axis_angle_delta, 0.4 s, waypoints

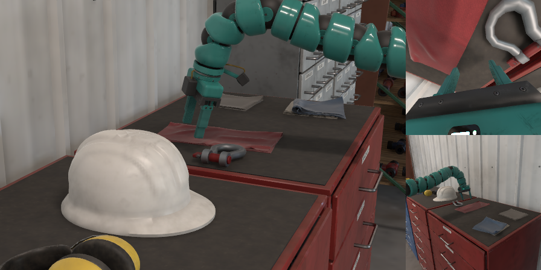R 567 -714 59, 17 -19 -97, 2 98 -19, 68. Camera 1074 579 458, -36 -89 -29, -93 38 1

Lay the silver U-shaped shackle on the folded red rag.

position: -2.4 4.9 0.6; rotation: 0.16 0.36 0.92 24.2; gripper: 8.5
